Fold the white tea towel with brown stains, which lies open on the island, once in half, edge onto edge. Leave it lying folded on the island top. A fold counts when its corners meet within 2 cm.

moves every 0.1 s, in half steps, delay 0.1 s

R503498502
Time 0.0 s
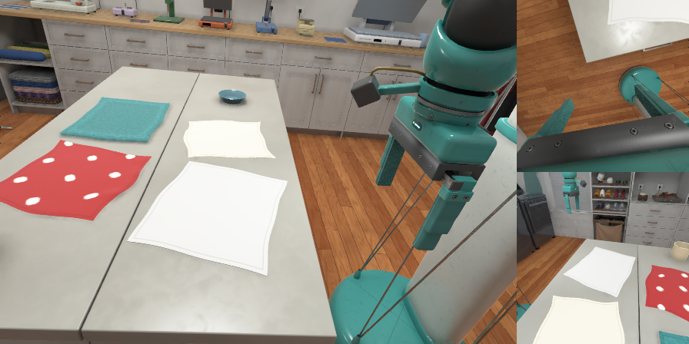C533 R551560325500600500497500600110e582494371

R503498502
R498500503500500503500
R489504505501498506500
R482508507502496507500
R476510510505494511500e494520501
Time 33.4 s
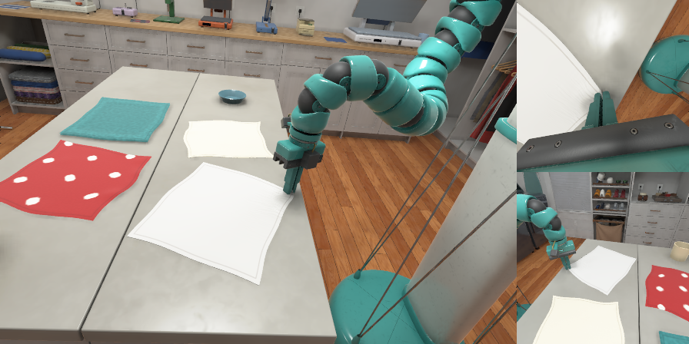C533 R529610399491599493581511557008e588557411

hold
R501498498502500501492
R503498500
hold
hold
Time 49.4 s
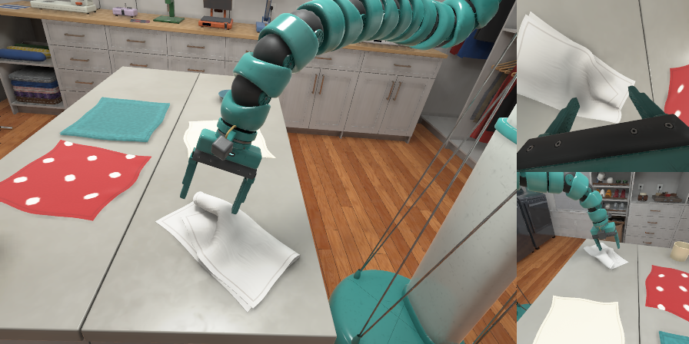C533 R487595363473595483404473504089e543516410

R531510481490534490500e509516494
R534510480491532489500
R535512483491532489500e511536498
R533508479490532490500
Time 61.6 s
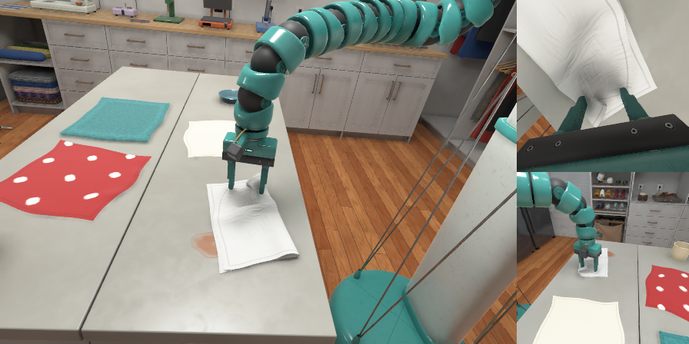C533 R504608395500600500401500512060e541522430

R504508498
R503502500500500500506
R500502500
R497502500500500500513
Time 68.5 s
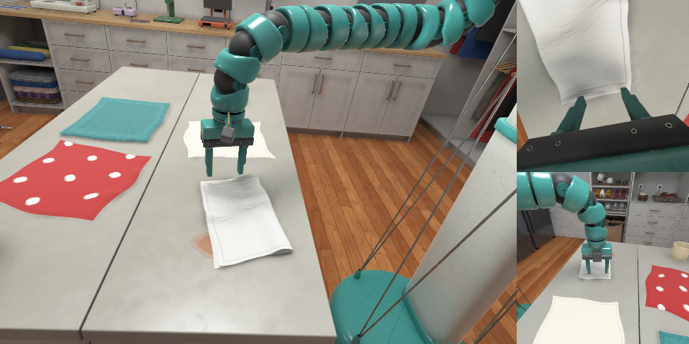C533 R490601403498600499405498470064e535524434

R525406506
R531414505
R529438504
R520460500
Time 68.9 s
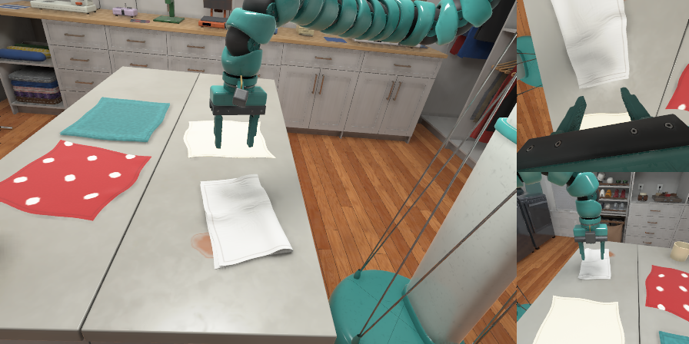C533 R495583404497600499405497470064e539514440

R512482501
R506494499
hold
Re496472502
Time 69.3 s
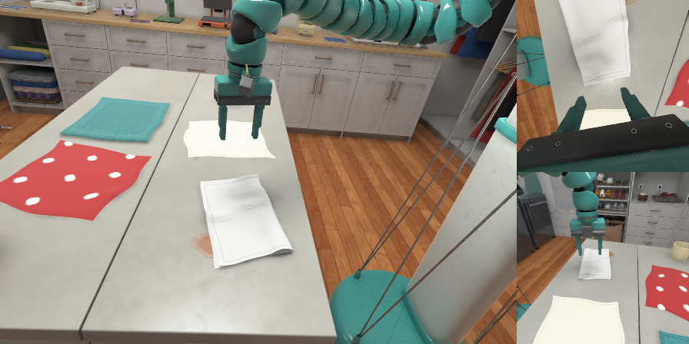C533 R497580405498600499405498470064e540512441

Re497472500
hold
hold
hold
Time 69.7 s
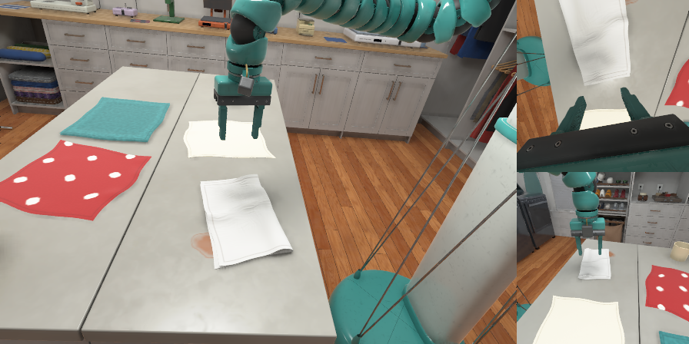C533 R497579405498600499405498470064e540508441

hold
hold
hold
hold
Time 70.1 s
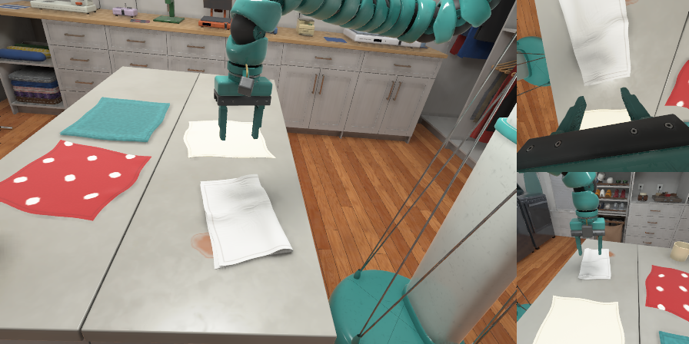C533 R497580405498600499405498470064e540509441

hold
hold
hold
hold
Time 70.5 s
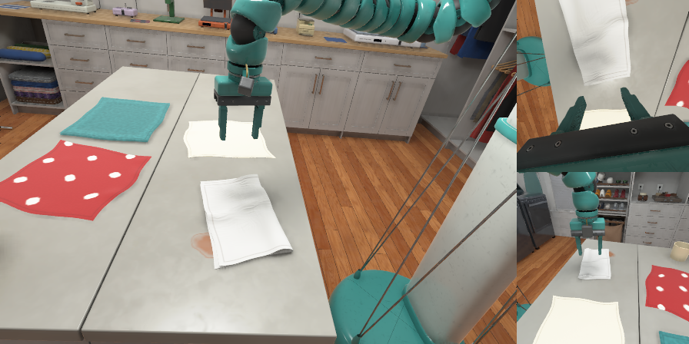C533 R497580405498600499405498470064e540509441

done
